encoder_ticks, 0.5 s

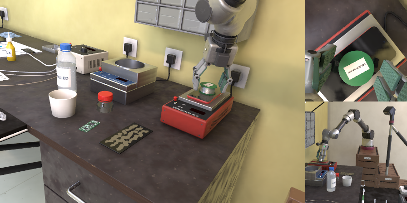R joints -61 50 77 -12 38 35, 708 526 111, 24 16 -96, 57 -82 0, 74. Camera -6 292 355, 78 47 -41, 56 -82 11
1353,2615,2929,1910,2483,2445,74

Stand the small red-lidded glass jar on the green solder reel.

1319,2584,2927,1874,2497,2507,74
